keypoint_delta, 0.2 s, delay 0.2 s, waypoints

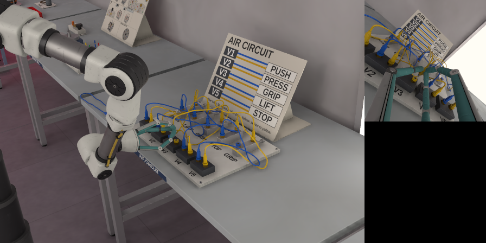R -91 811 1434, 83 13 54, 55 -18 -81, 4, tips 0 -12 198, 5 5 197, -4 5 197. Base. Camera 902, -3 48 88, 100 7 0

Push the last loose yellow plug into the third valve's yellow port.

R502507499496502506503502494t500517494i483488491m517487491 B500500500
